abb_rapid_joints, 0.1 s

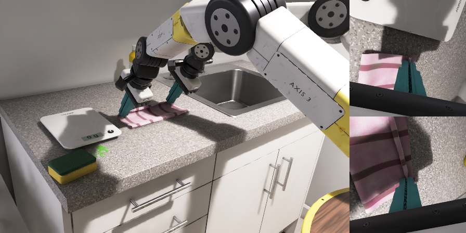R joints -8 57 10 62 -37 35 -58, 879 -7 29, 53 3 -85, 85 3 53, 2. L joints 8 52 12 69 -34 31 -69, 871 191 29, 53 2 -85, 85 3 53, 2. Camera 65 664 450, 69 -59 -42, -62 -78 7
T_ROB_R: MoveAbsJ [-7.9,57.4,10.2,62.0,-37.5,35.2,-57.8], vmax, fine, tool0;
T_ROB_R: g_MoveTo 1.9;
T_ROB_L: MoveAbsJ [8.2,51.7,12.1,69.1,-33.5,30.5,-69.2], vmax, fine, tool0;
T_ROB_L: g_MoveTo 2.0;

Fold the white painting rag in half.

T_ROB_R: MoveAbsJ [-8.0,57.4,10.1,62.1,-37.5,35.1,-57.7], vmax, fine, tool0;
T_ROB_R: g_MoveTo 25.9;
T_ROB_L: MoveAbsJ [8.1,51.7,12.0,69.2,-33.6,30.5,-69.2], vmax, fine, tool0;
T_ROB_L: g_MoveTo 22.9;
